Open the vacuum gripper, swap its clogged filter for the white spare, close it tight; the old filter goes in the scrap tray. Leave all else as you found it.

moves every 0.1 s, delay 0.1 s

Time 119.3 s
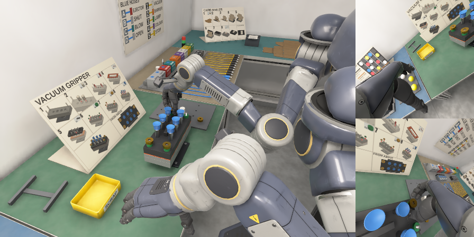C535 R493619437500600500456500590035t515521625i524572625m507572625r490540566l478539559e563595367 L493604312500600500592500461096t515512623i521394624m504394625r487393622l472396602e562593254

R502499501500501500500
hold
hold
Rt500506500i500495500m500495500
hold
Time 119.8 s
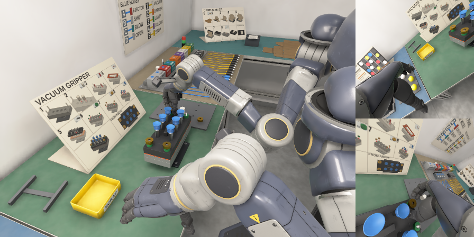C535 R494619437500600501458499591035t515521625i524572625m507572625r490540566l478539559e563595368 L493603312500600500592500461096t515512623i521394624m504394625r487393622l472396602e562593254

Rt500506500i500495500m500494500
Rt499505500i500495500m500494500
Rt499501500i500495500m500494500
R501500501i500495500m500497500
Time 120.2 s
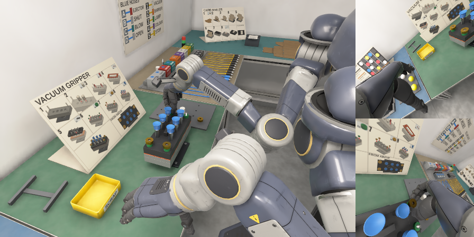C535 R494619437500600501458499591023t515527625i524565625m507565626r490540566l478539559e563595368 L493603312500600500592500461096t515512623i521394624m504394625r487393622l472396602e562593254

R501500501500492500500t500500499i500494500m500500499
R501500500499473499500t500509498i499498499m499496498r500500499e502500498
R502500500499458500500t501517495i499496498m499493497r500500497l501500498e499505505
R502500500500452500500t501522493i498492496m499490496
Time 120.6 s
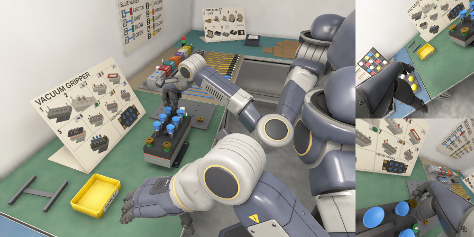C535 R493619437501600500442500581020t516527625i524562626m506563625r490540566l478539559e563595367 L493604312500600500592500461096t515512623i521394624m504394625r487393622l472396602e562593254

R502500501500451500500t501521493i498490497m500489496r500500497l501500497
R501499502500450501500t500520494r500500497
R501499502500448501500r500500497l500500498
R501500502500448500500r500500497l500500498e470495537
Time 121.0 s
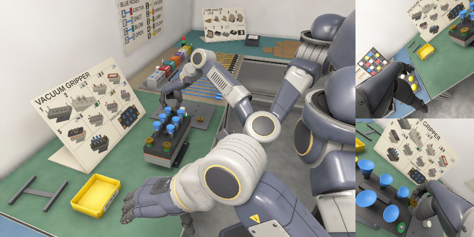C535 R494619437501600501402500521018t516530624i523562625m506563625r490540562l479539556e557597375 L493603312500600500592500461096t515512623i521394624m504394625r487393622l472396602e562593254

R501500502499454500500r500501497l500501498
R501499502499472501500
Rt499521493r500501498l500501498
hold
